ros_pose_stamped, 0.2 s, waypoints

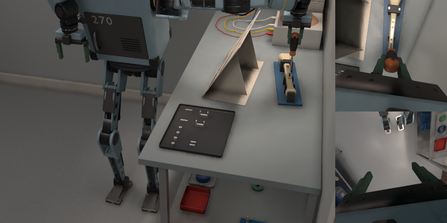R 278 -111 203, 0 0 -100, 0 100 0, 110. L -31 752 236, -1 0 -100, -2 100 0, 31. Base. Camera 1792 782 1060, -79 -26 -55, -29 96 -2
right_pose: {position: {x: 0.2781, y: -0.1112, z: 0.2029}, orientation: {x: 0.000, y: 1.000, z: 0.001, w: 0.000}}
right_gripper: {position: 0.1100}
left_pose: {position: {x: -0.0310, y: 0.7524, z: 0.2362}, orientation: {x: 0.012, y: -1.000, z: -0.002, w: 0.006}}
left_gripper: {position: 0.0310}
base: {forward: 0.0000, left: 0.0000, turn_left: 0.000}

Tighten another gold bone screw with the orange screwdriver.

right_pose: {position: {x: 0.2780, y: -0.1106, z: 0.2033}, orientation: {x: 0.000, y: 1.000, z: 0.000, w: 0.000}}
left_pose: {position: {x: -0.0312, y: 0.7517, z: 0.2343}, orientation: {x: -0.234, y: -0.972, z: 0.001, w: 0.005}}
left_gripper: {position: 0.0217}
base: {forward: 0.0001, left: -0.0001, turn_left: 0.000}
